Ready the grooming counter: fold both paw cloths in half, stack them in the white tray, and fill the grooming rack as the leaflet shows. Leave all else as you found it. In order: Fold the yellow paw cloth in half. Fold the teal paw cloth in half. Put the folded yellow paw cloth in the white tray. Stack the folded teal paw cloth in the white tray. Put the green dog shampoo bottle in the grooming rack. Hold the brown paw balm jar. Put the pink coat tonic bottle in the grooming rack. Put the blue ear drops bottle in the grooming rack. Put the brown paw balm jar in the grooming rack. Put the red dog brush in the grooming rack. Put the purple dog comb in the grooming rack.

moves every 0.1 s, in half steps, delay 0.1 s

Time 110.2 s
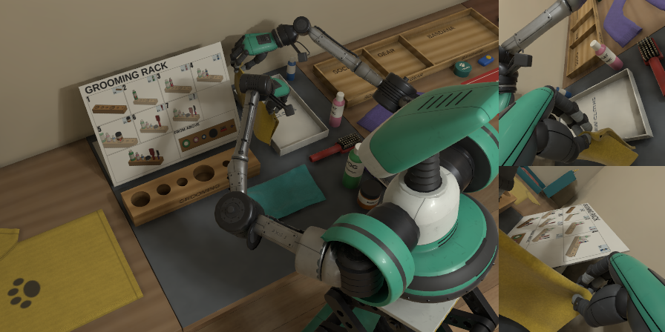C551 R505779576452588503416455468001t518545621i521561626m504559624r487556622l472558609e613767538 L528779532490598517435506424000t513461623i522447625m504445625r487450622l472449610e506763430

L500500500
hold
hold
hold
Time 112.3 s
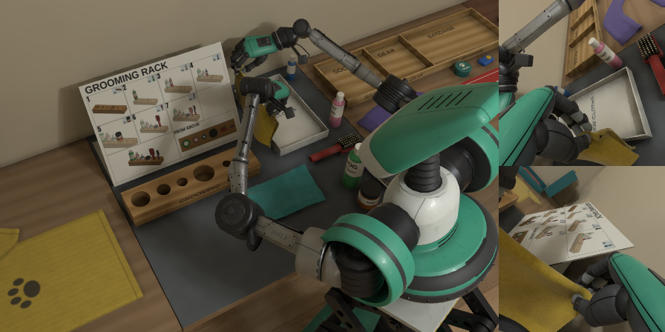C551 R505783576452588503416455468001t518545621i521561626m504560624r487556622l472558609e613769538 L529782532490598517436506424000t513461623i522447625m504445625r487450622l472449610e506765430

R510530504 L510530504
R513528507 L513528507
R517526508 L519524509e504506504
R520524511 L522524512
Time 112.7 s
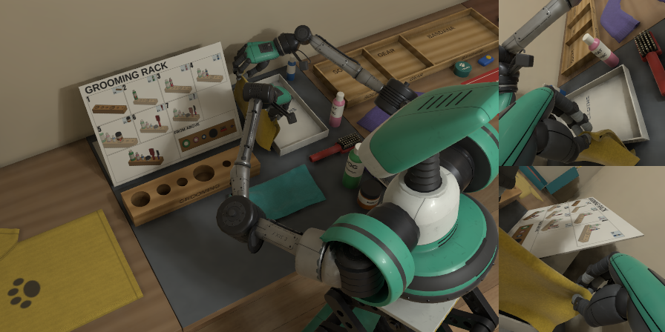C551 R508789578452588504416456469001t518545621i521561626m504560624r487556622l472558609e616772537 L532788534490598517436506424000t513461623i522447625m504445625r487450622l472449610e507767431

R522522512 L524522512
R522520512e518502504 L524520512
R523520511500500497500 L523522514
R523520511501500496500 L523524514
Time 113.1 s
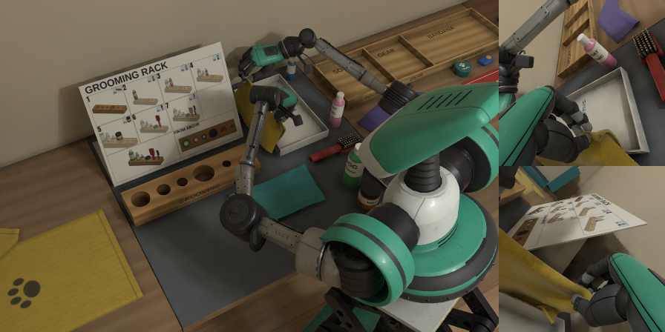C551 R512793580453588504416456468001t518545621i521561626m504560624r487556622l472558609e619773538 L536793537490598517436506424000t513461623i522447625m504445625r487450622l472449610e509769433

R523522511500502494500 L523524514
R522522512501502493500 L523522514
R522520512501502493500r500499500 L524520512
R523522511503502491500 L523520511
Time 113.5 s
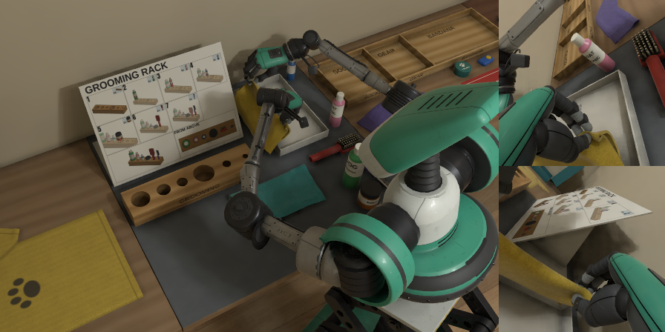C551 R517798583457590505414460469001t518545621i521561626m504560624r487556622l472558609e622774539 L541798540490598516436506424000t513461623i522447625m504445625r487450622l472449610e512770435

R523522511501504493500 L523520511
R523520511501504493500l500499500 L524520512
R520520511503502491500 L524520512
R522518512504502490500 L522520512
